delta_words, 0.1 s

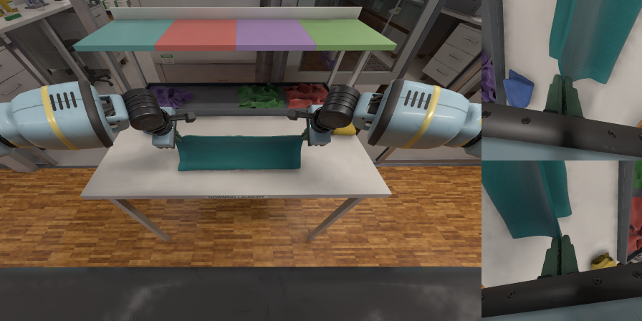R 224 416 437, 0 88 48, 0 -48 88, 2. L -217 416 427, 0 88 47, 0 47 -88, 3. Base. Head 0 52. Camera 1339, 0 78 62, 100 0 0

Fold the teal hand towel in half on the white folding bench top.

R right 0 tipaway 0 close 2 L left 1 tipaway 0 close 2 B500500500 E500500
